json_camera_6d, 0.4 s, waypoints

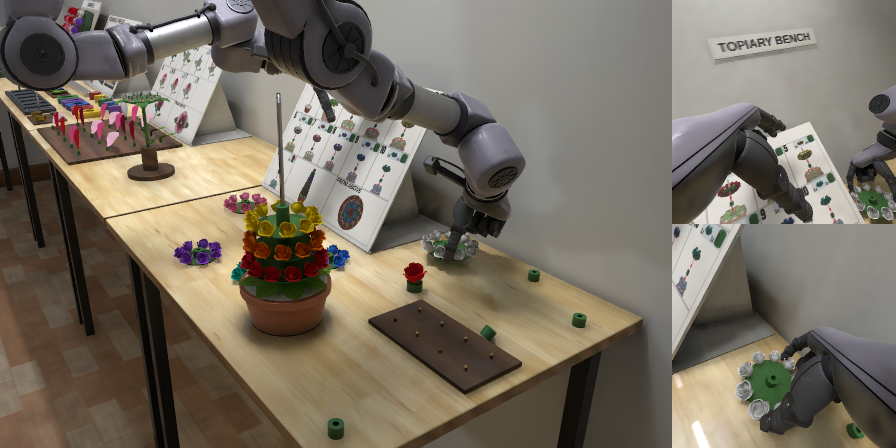R 205 35 1034, -24 85 48, 47 -32 82, 55, tips 15 -1 124, 25 93 126, 5 45 63, -12 42 56, -28 39 52. L 33 -225 1068, 64 75 14, -74 66 -11, 96, tips 15 12 123, 26 -105 124, 5 -106 125, -16 -106 122, -40 -102 103. Base. Camera 468, 0 -92 -39
{"right": {"position": [0.205, 0.035, 1.034], "rotation": [-0.847, -0.423, 0.322, 0.474, -0.325, 0.819], "gripper": 0.055, "thumb": [0.015, -0.001, 0.124], "index": [0.025, 0.093, 0.126], "middle": [0.005, 0.045, 0.063], "ring": [-0.012, 0.042, 0.056], "little": [-0.028, 0.039, 0.052]}, "left": {"position": [0.033, -0.225, 1.068], "rotation": [0.172, 0.034, -0.985, -0.745, 0.659, -0.107], "gripper": 0.096, "thumb": [0.015, 0.012, 0.123], "index": [0.026, -0.105, 0.124], "middle": [0.005, -0.106, 0.125], "ring": [-0.016, -0.106, 0.122], "little": [-0.040, -0.102, 0.103]}, "base": [0.000, 0.000, 0.000]}

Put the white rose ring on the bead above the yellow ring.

{"right": {"position": [0.250, -0.055, 0.928], "rotation": [-0.847, -0.424, 0.322, 0.474, -0.324, 0.819], "gripper": 0.040, "thumb": [0.016, 0.009, 0.125], "index": [0.024, 0.085, 0.126], "middle": [0.005, 0.045, 0.063], "ring": [-0.012, 0.042, 0.056], "little": [-0.027, 0.039, 0.052]}, "left": {"position": [0.033, -0.225, 1.068], "rotation": [0.172, 0.034, -0.984, -0.744, 0.659, -0.107], "gripper": 0.096, "thumb": [0.015, 0.012, 0.123], "index": [0.026, -0.105, 0.124], "middle": [0.005, -0.106, 0.125], "ring": [-0.016, -0.106, 0.122], "little": [-0.040, -0.102, 0.103]}, "base": [0.000, 0.000, 0.000]}
